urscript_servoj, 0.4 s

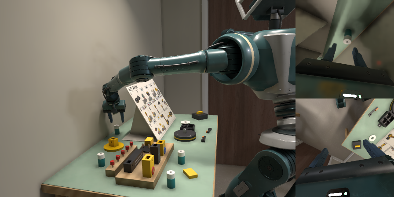R joints 108 44 -88 114 -72 98 -108, 387 -153 1050, 0 0 -100, 0 100 0, 110. L joints 86 60 -108 61 119 -48 -44, 585 460 838, 39 -25 -88, 54 84 0, 50. Torso joints 362. Base. Camera -520 878 1164, 86 -48 -18, -49 -87 -5
servoj([1.8818, 0.7630, -1.5314, 1.9890, -1.2596, 1.7067, -1.8892]) # right
rq_move(0) # right
servoj([1.4998, 1.0511, -1.8814, 1.0602, 2.0736, -0.8438, -0.7615]) # left
rq_move(138) # left
set_torso([0.362])
set_base([0.000, 0.000, 0.0000])

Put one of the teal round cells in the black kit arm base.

servoj([1.8812, 0.7614, -1.5318, 1.9868, -1.2600, 1.7068, -1.8898]) # right
servoj([1.4418, 1.0331, -1.8594, 1.0106, 2.1029, -0.8250, -0.8123]) # left
set_base([0.000, 0.000, 0.0001])
